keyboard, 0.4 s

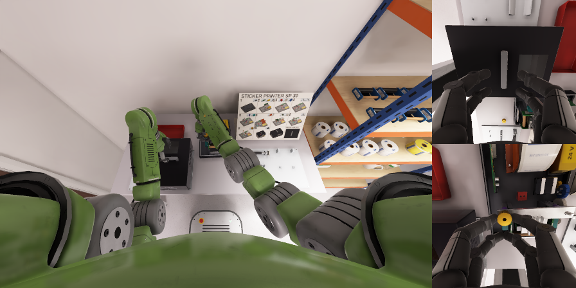R -61 709 451, 0 100 0, 100 0 3, 19, tips 19 -17 146, 18 19 147, -18 5 146, -18 -7 146. L -253 636 313, 0 100 0, 0 0 100, 46, tips 18 31 147, 18 -31 146, -18 -31 147, -18 31 146. Base. Head 0 60. Camera 824, 0 87 50, 100 0 0

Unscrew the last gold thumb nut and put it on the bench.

R> r2 x15
